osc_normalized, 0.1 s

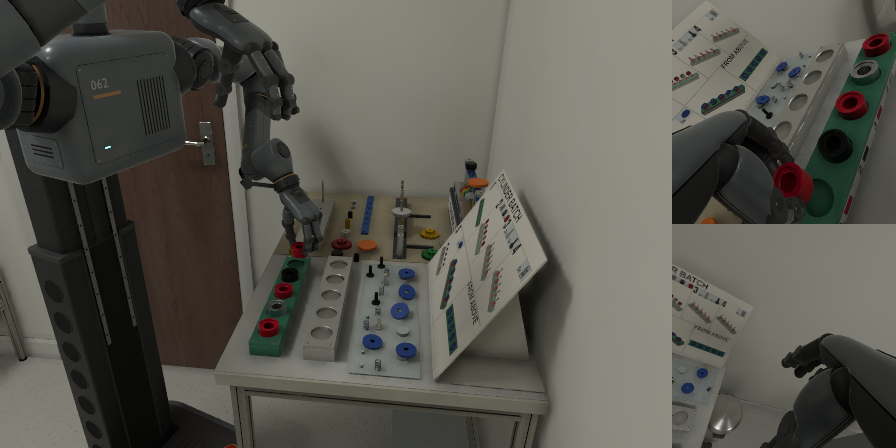R 468 -84 489, 0 0 -100, 100 0 0, 96, tips 17 -13 122, 29 106 123, 6 107 125, -18 107 121. L 343 232 76, -1 -1 -100, -97 25 1, 32, tips 16 -20 123, 26 -70 125, 6 -68 124, -13 -42 57. Base. Camera 907 -680 645, -41 80 -43, 89 46 0

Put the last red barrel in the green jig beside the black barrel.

[0.000, 0.000, 0.000, 0.000, 0.000, 0.000, -1.00, 0.000, 0.000, 0.000, 0.000, 0.000, 0.000, 0.000, 0.000, 0.000, 0.000, 0.000, 0.000, -0.028, -0.015, -0.032, 0.000, 0.000, 0.000, 0.65, 0.000, 0.000, 0.000, 0.000, 0.000, 0.000, 0.000, 0.000, 0.000, 0.000, 0.000, 0.000, 0.000, 0.000, 0.000]
